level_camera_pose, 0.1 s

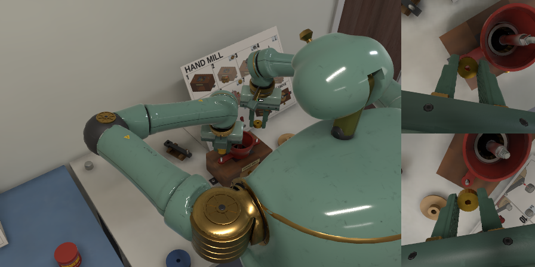R 154 771 856, 0 100 0, -98 0 18, 25. L 44 795 780, 3 95 30, 99 1 -13, 25. Base. Camera 1731, -2 69 73, 100 2 0
R539693464500600500402500518025 L511699445503595530599501487025 B500500500

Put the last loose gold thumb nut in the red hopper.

R539698465500600500401500514015 L511699445503595530599501487000
